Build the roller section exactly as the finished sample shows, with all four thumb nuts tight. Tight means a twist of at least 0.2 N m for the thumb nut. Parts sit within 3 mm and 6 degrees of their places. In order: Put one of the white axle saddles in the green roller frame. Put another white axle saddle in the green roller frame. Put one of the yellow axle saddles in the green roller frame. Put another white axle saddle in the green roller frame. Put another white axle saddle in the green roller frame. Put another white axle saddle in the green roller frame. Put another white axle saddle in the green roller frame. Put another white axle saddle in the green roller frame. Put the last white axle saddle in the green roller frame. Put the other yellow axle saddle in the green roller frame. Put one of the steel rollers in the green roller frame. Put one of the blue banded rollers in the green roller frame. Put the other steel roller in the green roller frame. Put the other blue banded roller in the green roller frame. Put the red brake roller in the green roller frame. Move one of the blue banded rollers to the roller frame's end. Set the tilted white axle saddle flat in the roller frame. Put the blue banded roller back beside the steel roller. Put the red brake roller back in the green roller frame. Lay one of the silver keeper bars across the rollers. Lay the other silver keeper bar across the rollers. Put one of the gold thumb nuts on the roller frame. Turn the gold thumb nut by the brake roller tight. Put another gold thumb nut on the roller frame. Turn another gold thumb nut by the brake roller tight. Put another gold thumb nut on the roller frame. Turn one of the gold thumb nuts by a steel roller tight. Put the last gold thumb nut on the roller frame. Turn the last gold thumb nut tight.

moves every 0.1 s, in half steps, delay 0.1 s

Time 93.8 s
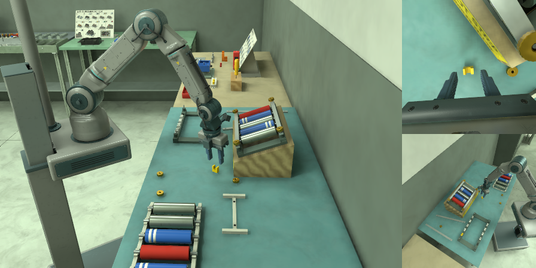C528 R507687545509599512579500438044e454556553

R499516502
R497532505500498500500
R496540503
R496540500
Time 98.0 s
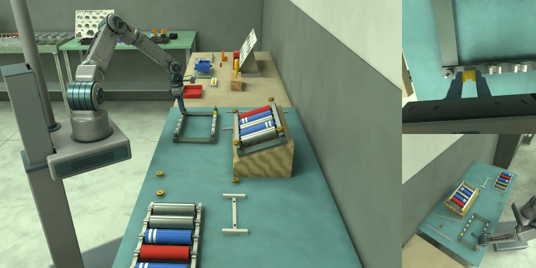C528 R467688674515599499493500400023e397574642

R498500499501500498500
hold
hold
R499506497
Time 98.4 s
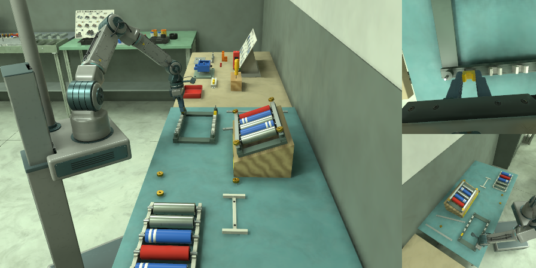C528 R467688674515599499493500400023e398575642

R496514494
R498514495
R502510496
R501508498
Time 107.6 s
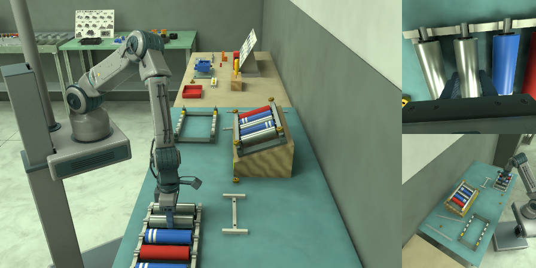C528 R470693465500600500494500400039e452567520

R498418559
R504440584e482446578
R506464601e486458580
R510486612e486466573
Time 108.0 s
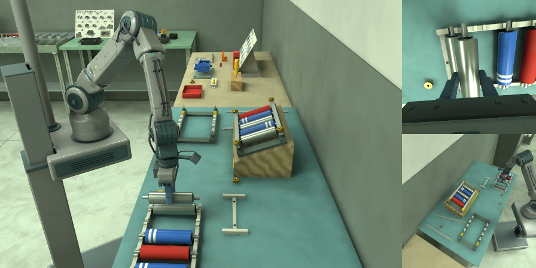C528 R469676476501600500494500400039e447554533

R509494614
R508500611
R508500606
R511498605502502501500
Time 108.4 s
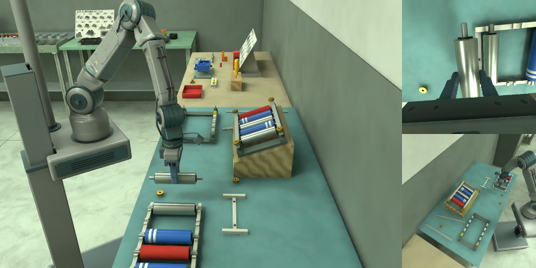C528 R472675500501600499494499400039e444548548

R512494608
R513494611
R511494610
R510498607
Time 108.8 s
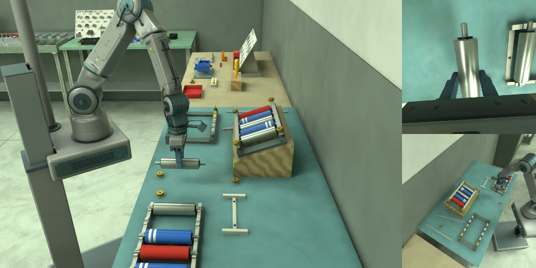C528 R474674523500600500493500400039e440544561

R510500607500500500500
R510500607
R510498607e484502565
R512500608e484504565
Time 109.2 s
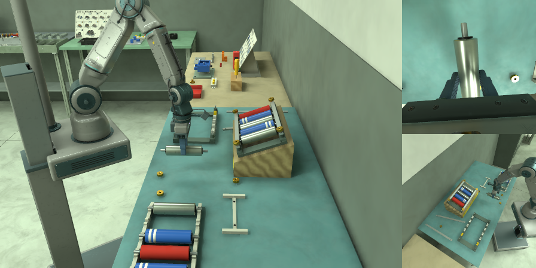C528 R477674546500600499493499400039e436543574

R512500608
R510500607
R508500606
R507500608
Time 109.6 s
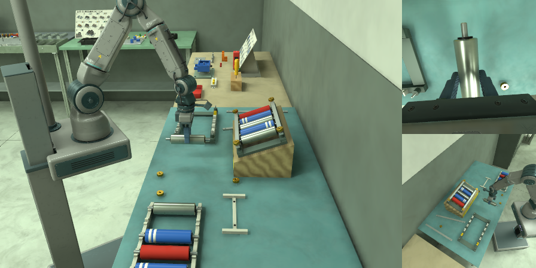C528 R479675569500600499493499400039e432544588

R509500609
R509500609
R509498609500502500500
R506500610
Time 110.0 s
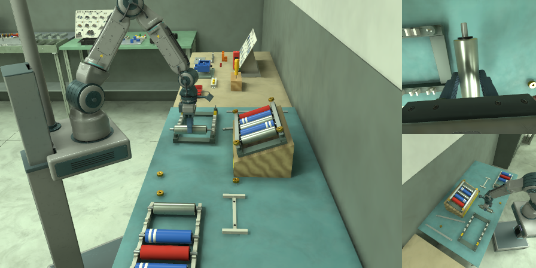C528 R481675592500600499493499400039e428546600

R506508610e483530558
R506524597e495538556
R508540575e508542548
R506548543
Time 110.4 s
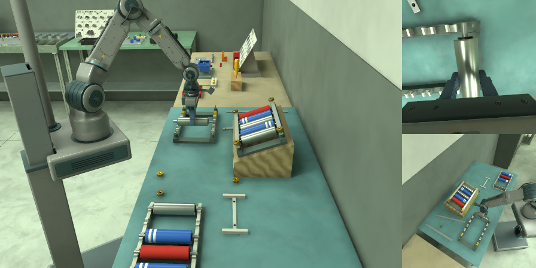C528 R482677615500600499492499400039e425553612

R501546516
R500526500
R499508497
hold
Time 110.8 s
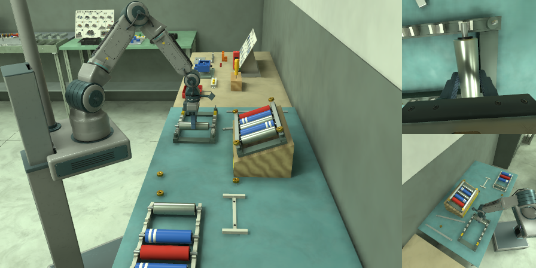C528 R483686621500600499492499400039e428559617

hold
R504506497
R504514495
R504518495
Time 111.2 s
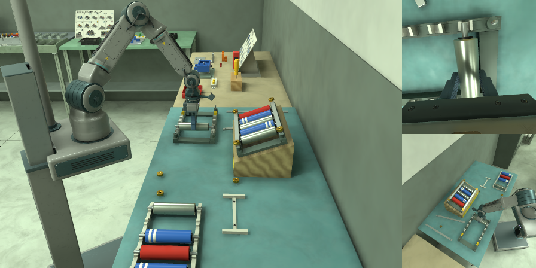C528 R483687621500600499492499400039e429559617

R501516498
R501512498
R503508499
R503504499
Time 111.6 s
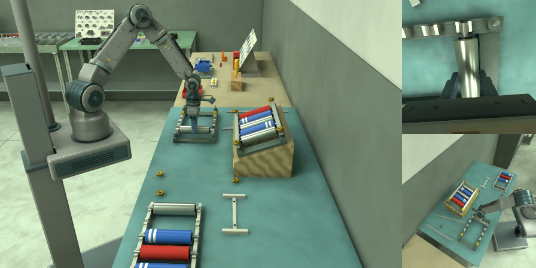C528 R484691620500600499492499400039e431562618

R500502500
R498502499
R500504500
hold
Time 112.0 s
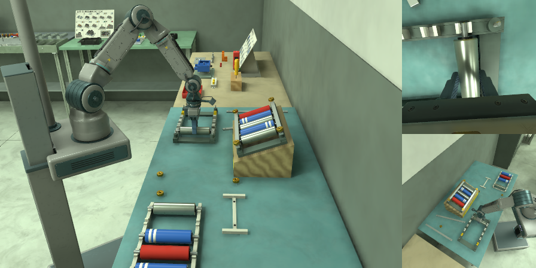C528 R484692620500600499492499400039e432562618

hold
R500504500502500501514
R500504500502500501507
hold
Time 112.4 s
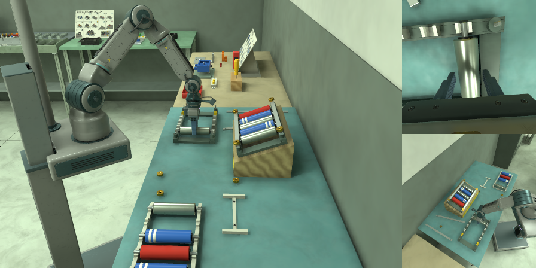C528 R484693620500600500492500400051e432562618

hold
R500482500
R504452500
R501436480500506500500
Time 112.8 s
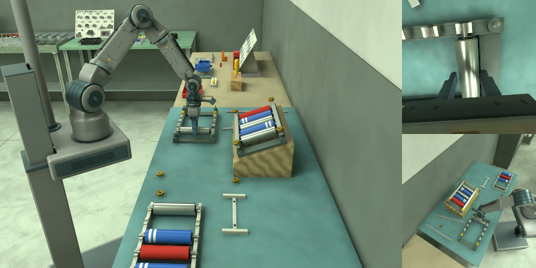C528 R484690620500600500492500400046e432562617

R493446446500518500500
R492468412500530500508
R494486390500536500500e508476461
R495496382499540502500
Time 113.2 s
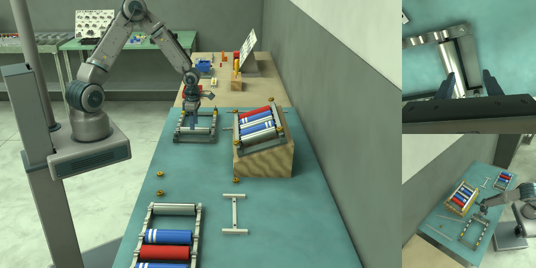C528 R483680607500600500477501403054e428553610

R495498386499542502500
R495500386498544499500
R490498384498546499500
R485496384500548500500
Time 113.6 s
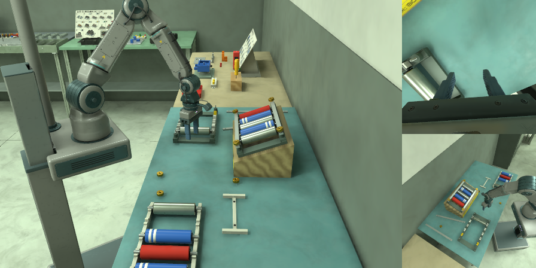C528 R482680582500600500448500415054e433550602

R486496387500550500500
R490498388500552500500
R492502389499554502500
R494502390499554502500e536516467
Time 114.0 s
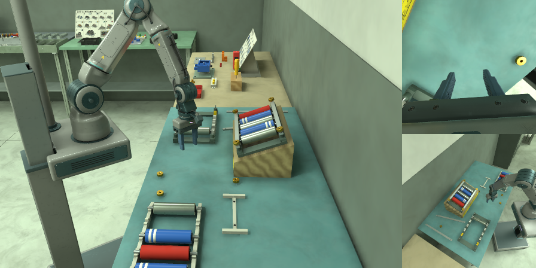C528 R479679558500600500420501440054e438549591

R495500391500554500500e536518467
R494498390498554499500e537518460
R488502387498556499500
R488506387500558500500
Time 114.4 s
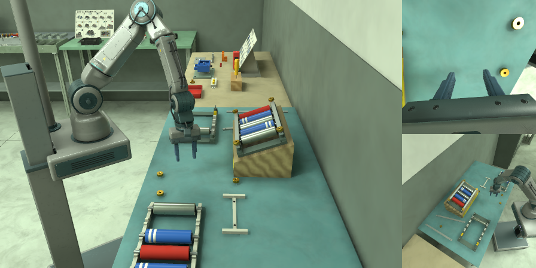C528 R478679534500600500403500477054e446552583

R490506388500558500500
R493500387500556500500
R493496387500556500500
R492494385500556500500
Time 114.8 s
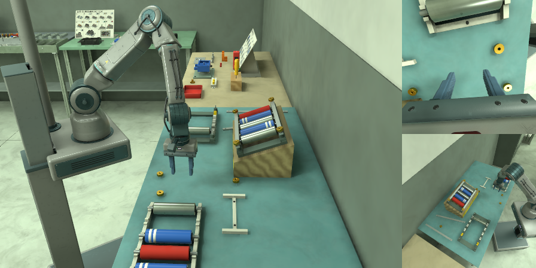C528 R475680510500600500402500520054e455558571

R491496386499556502500e537542442
R492496389497556501500e535546442
R492498389498554499500e529546436
R488500387498554499500
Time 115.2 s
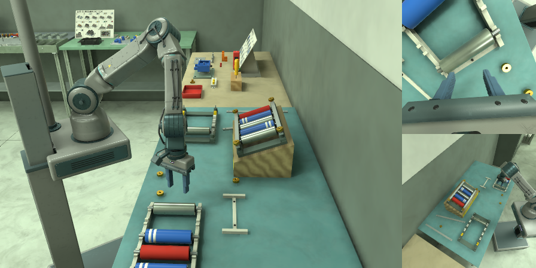C528 R474679486499600500419500558054e463567558

R487504385500552500500
R487502385500552500500
R487502385498550499500
R486502387498548499500
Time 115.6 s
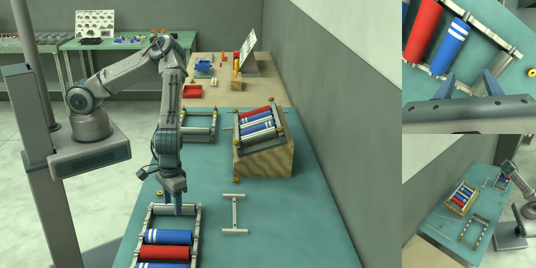C528 R471680462499600501447499585054e467577541

R486502387498546499500
R488502387499544497500e489556412
R489500390499542497500
R488502396500540500500
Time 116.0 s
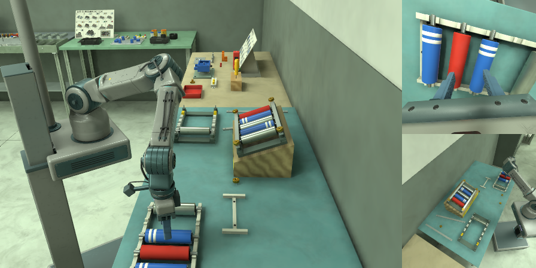C528 R468680437500600500479500598054e465589522

R487508403500536500500
R491518422498528499500
R496528449498520499500
R502526474498510499500
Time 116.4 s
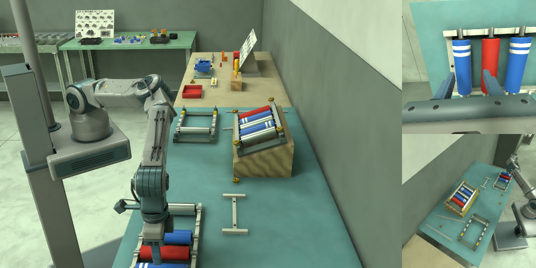C528 R466683419499600501503499600054e459600504

R501514489498504499500
hold
hold
hold
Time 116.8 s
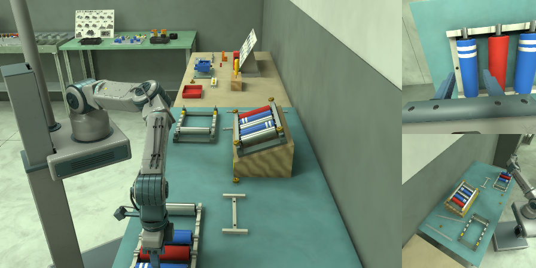C528 R466685416500600500506500600054e457603501

R504514500
R509528500
R509538500500498500500
R507538499
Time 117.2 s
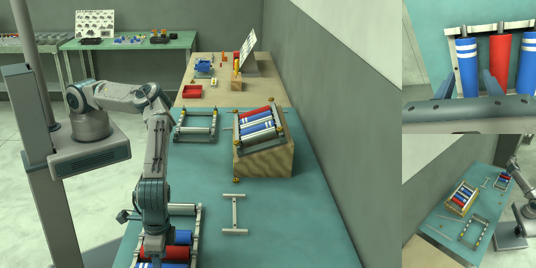C528 R467689416500600500506500600054e457605500

R503530499
R500518500
hold
hold
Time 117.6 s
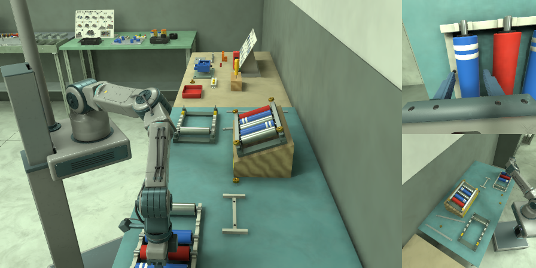C528 R468695416500600500505500600054e457609499

R500500500500500500476
hold
hold
hold
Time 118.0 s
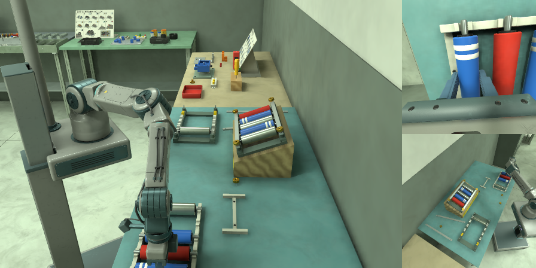C528 R468695416500600500505500600039e457609499

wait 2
R498464499e502486505
R496428503e503462512
R500410522501492498500e508440529
R505416549503482499500e518434549
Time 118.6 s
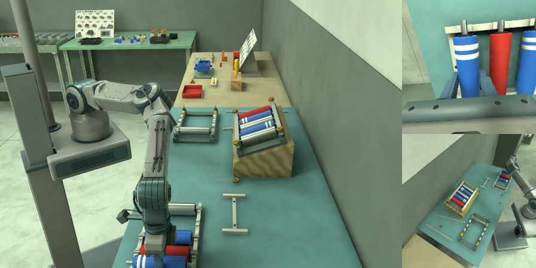C528 R467685417500600500505500600039e457605500

R508442580504474502500
R510468603505468503500
R509488614505462503500
R508494615508460502500
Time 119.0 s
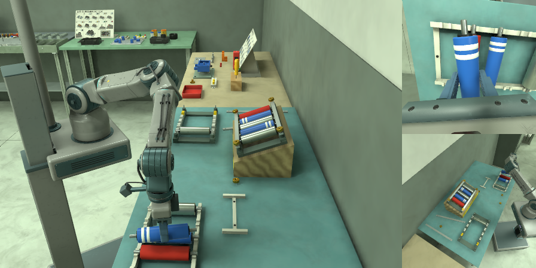C528 R469675434500600502484498599039e463591514

R509498618508460502500
R509498618507458504500e513458588
R509498618506456505500e510464589
R510500616506454505500e503464586
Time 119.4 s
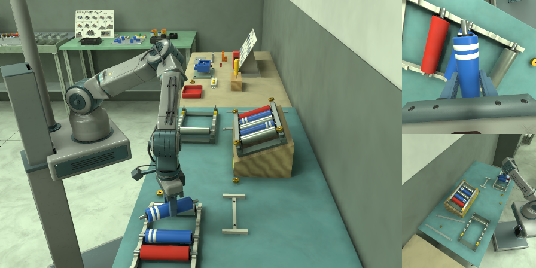C528 R471674459497600507455493589039e466580533

R507498613506452505500e495462582
R503498608506452505500e492464581
R503498608506450505500
R504500611506450505500
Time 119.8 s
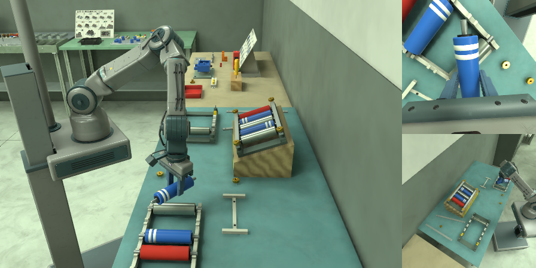C528 R472674483491599508428488568039e466572551

R507502613504450506500
R509502614503448508500
R507502614503448508500
R504500611503448508500e470480583
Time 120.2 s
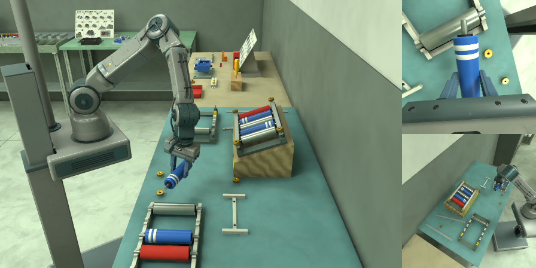C528 R474675507483598506408482535039e461565568

R503500608503448508500e467484582
R505502609503448508500
R509500609501448507500
R511496610498448508500
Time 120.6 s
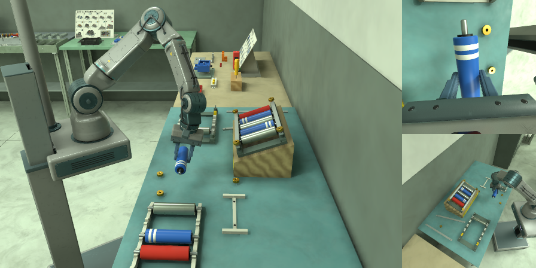C528 R475675531477597500403477497039e454561586

R513496611498448508500
R513496611498448508500
R511498610498450508500
R507500613497450505500e450504567
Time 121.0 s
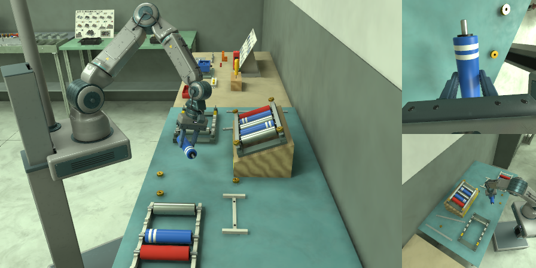C528 R478674554473596488413471461039e444559601

R506500612497450505500e451508565
R508500611497452505500
R513500611496454505500
R514498613496454505500
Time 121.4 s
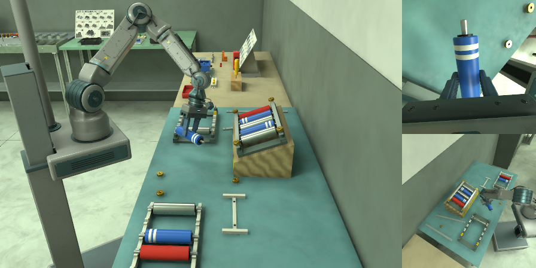C528 R479674578476594476433466434039e433561615

R513498615496454505500
R512502613494456504500
R512504608495458502500
R513506606495460502500
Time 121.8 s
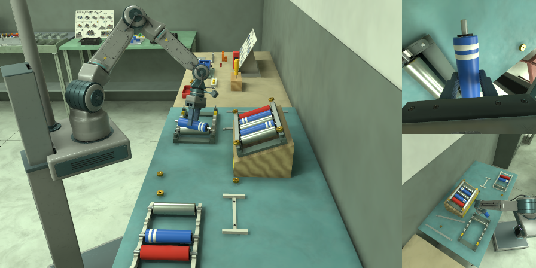C528 R482675602483592465460461417039e425564625

R513504606495462502500
R515508605496466500500e479540539
R514524594497468501500e489548537
R511542574497472501500
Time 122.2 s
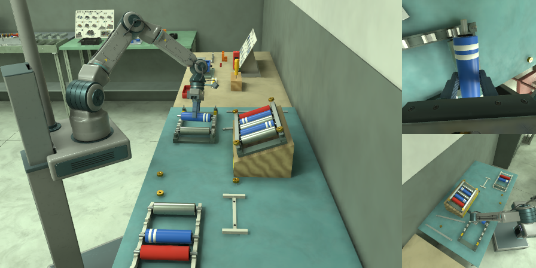C528 R485676625493591458484458411039e420571633

R508552539498484499500
R501550512500494500500
R499530497
hold
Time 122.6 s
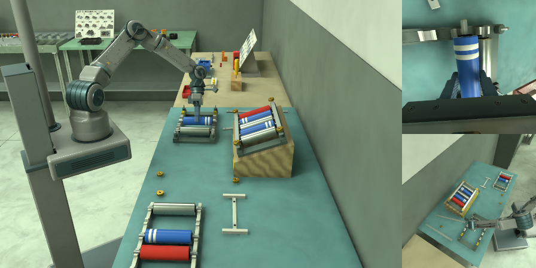C528 R486687632497590456494456410039e420581638

hold
hold
R490504502
R483510503500502500500
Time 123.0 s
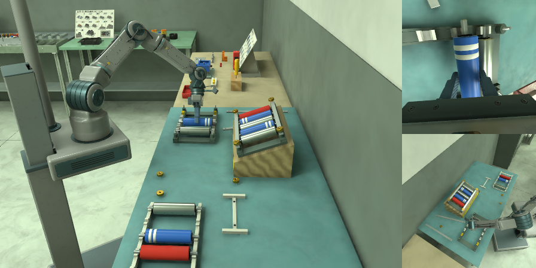C528 R486687632497590457494457410039e421581638

R486514502
R493516501
R497514501
R499510502
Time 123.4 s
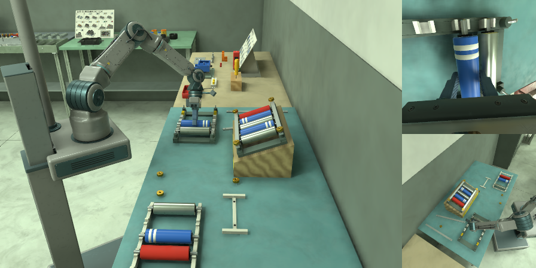C528 R484690633496590457493457410039e420582639

hold
R498502499
R498504499
R497504501
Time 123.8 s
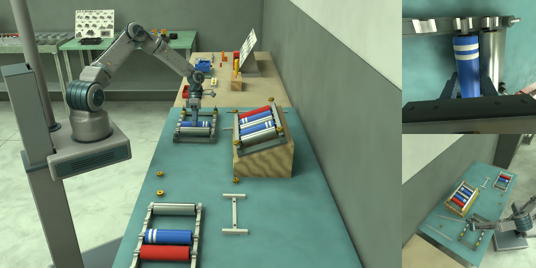C528 R483691633496590457493457410039e420583640

R500504500
R500504500
hold
hold
R499490502
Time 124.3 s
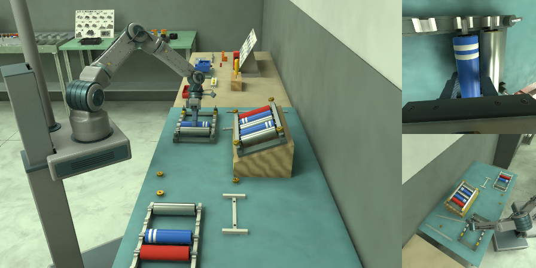C528 R483692633496590457493456410039e420584640

R496478503
R497472501
R499476497
hold
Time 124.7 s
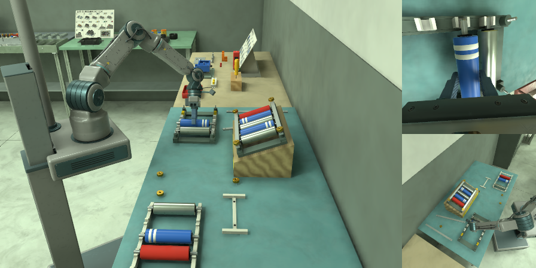C528 R483688633497590457493457410039e419581639

R500496500
hold
hold
R505506498
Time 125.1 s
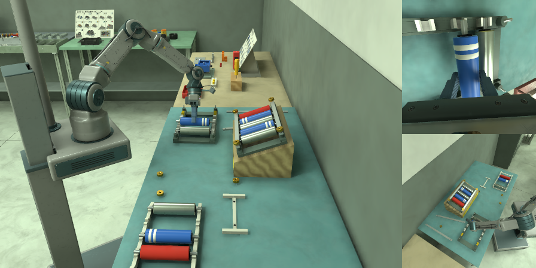C528 R483687633496590457493457410039e418580639

R508512497
R505516498498498499500
R502516501
R500514500501500498500
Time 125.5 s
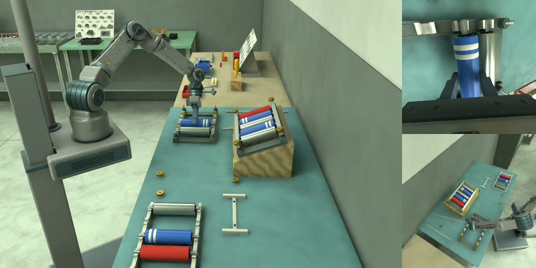C528 R484689633497590456493456410039e419582639

R503510499
R500506500
R496504503
R497504501
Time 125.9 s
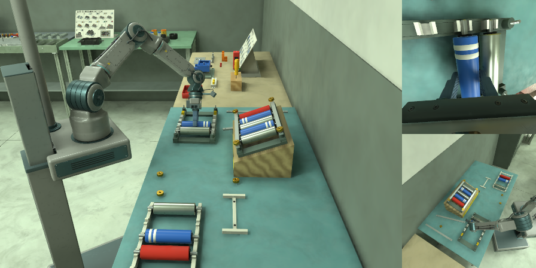C528 R484692633497590457493457410039e420583640

R500506500
hold
hold
R500502500500500500514
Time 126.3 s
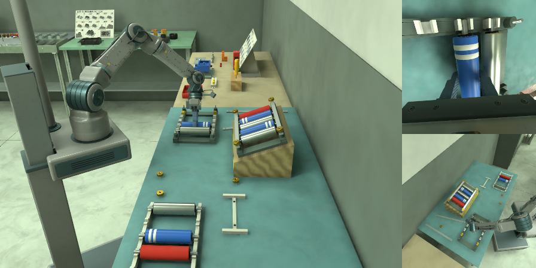C528 R484692633498590456493456410039e420584640

R500502500500500500507
R500502500
hold
R502496501
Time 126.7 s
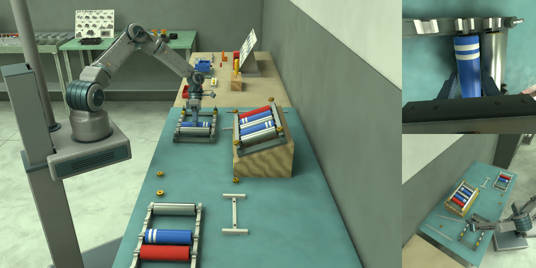C528 R484693633498590456493456410046e420584640

R502478510
R501458516500500500508
R500440504502500501500
R500434482
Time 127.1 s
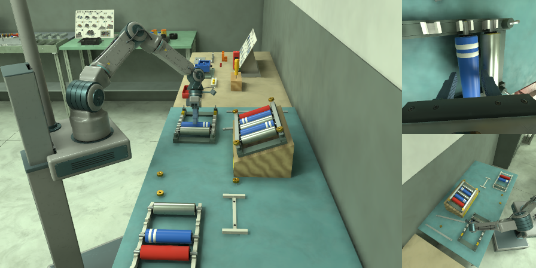C528 R484688635498590456493456410054e419582640

R498446441504500500500e486442473
R489464408506500501500
R489480390507500499500
R493492387507500499500
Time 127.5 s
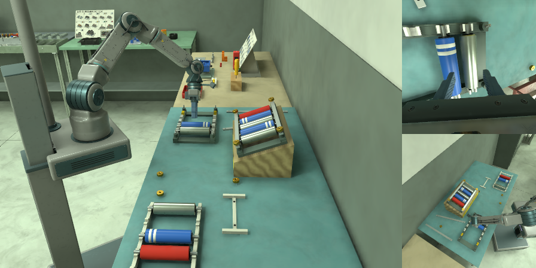C528 R483677624497591459493459409054e417570634

R491498391507500499500
R488498392507500499500
R484500392509500500500
R484502392509500500500
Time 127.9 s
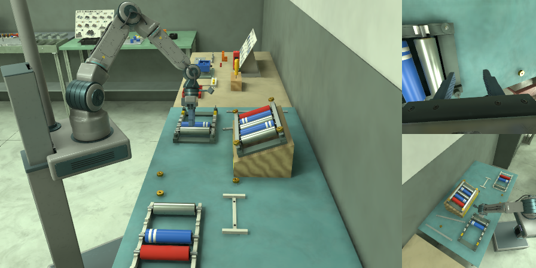C528 R481676601498594465493465407054e420559623

R490502393509500500500
R494500393509500500500
R497500392509500500500
R495500391509500500500
